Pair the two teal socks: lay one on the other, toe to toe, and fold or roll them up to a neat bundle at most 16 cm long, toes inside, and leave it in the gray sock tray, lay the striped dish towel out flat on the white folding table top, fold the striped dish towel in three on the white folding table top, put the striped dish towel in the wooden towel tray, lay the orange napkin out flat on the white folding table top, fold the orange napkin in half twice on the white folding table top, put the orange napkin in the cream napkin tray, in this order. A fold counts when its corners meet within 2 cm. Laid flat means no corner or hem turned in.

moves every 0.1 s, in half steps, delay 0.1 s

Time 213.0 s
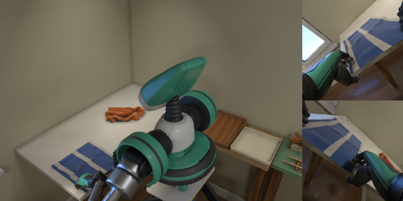C531 R456768524484598511419480555042t515519624i521575625m504577625r487576621l472577609e558736548 L420768478485598513574520436042t515481625i521425625m503424625r487424621l472422609e442702373

R511506490506500509500m500498500 L514506490507500507500
R508504491504500505500 L510506492506500506500i499500500
Rm500497500
R501504498m500497500 Lm500503499
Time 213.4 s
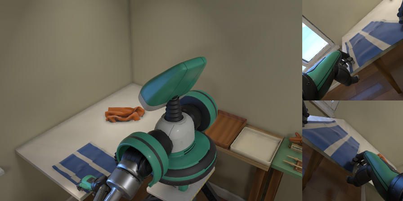C531 R457769523479597515420474554042t515519624i521575625m504577625r487576621l472577609e561736547 L422769477480596518573527437043t515481625i521425625m504422626r487424621l472422609e444701372

R500504500500500500500 Lm500504499
Rm500497500 Li501500500m500504499
Rm500497500
Lm500504500
R500504500499500502500m500496500 L500502500500500500500
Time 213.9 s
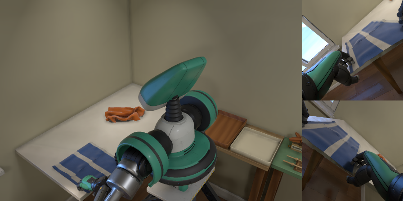C531 R457769523478596515420474554042t515519624i521575625m504576626r487576621l472577609e561736547 L422769477480596518573527437042t515481625i521425625m504424625r487424621l472422609e444701372

R500502500501500506500 L499500502502500504500
R497500501503500507500 L496500507504500505500
R488500507502500504500 L490500512
R481500514 L483498515
